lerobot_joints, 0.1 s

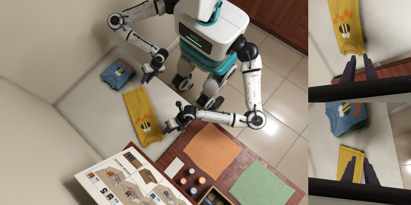R joints 88 33 -112 132 48 -94 40, 397 -165 86, 47 -22 -86, -78 36 -51, 24. L joints 59 47 -71 109 51 -66 -53, 543 156 87, 47 -22 -85, -78 35 -52, 24. Torso joints 348. Base. Camera 677 375 1348, -16 -30 -94, -69 72 -11
{"right_j1.pos": 87.8, "right_j2.pos": 32.9, "right_j3.pos": -112.0, "right_j4.pos": 132.4, "right_j5.pos": 48.3, "right_j6.pos": -94.0, "right_j7.pos": 39.5, "right_grip.pos": 19, "left_j1.pos": 59.4, "left_j2.pos": 47.4, "left_j3.pos": -71.4, "left_j4.pos": 109.1, "left_j5.pos": 51.3, "left_j6.pos": -66.2, "left_j7.pos": -53.1, "left_grip.pos": 19, "t1.pos": 347.9, "forward.pos": 0.0, "left.pos": 0.0, "turn_left.pos": 0.0}

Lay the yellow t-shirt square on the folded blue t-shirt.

{"right_j1.pos": 90.6, "right_j2.pos": 36.5, "right_j3.pos": -107.4, "right_j4.pos": 131.2, "right_j5.pos": 57.3, "right_j6.pos": -90.6, "right_j7.pos": 33.1, "right_grip.pos": 19, "left_j1.pos": 64.7, "left_j2.pos": 43.4, "left_j3.pos": -70.9, "left_j4.pos": 104.4, "left_j5.pos": 58.8, "left_j6.pos": -74.2, "left_j7.pos": -56.2, "left_grip.pos": 19, "t1.pos": 347.8, "forward.pos": 0.0, "left.pos": 0.0, "turn_left.pos": 0.0}
